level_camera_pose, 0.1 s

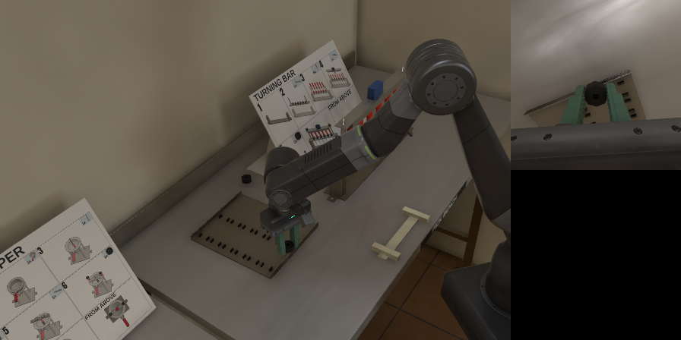R -2 891 896, 0 100 0, -82 -1 -57, 27. Base. Camera 962, -5 59 80, 100 9 0
R500723474500600500418499443027 B500500500

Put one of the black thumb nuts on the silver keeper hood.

R500721478500600500421500439017
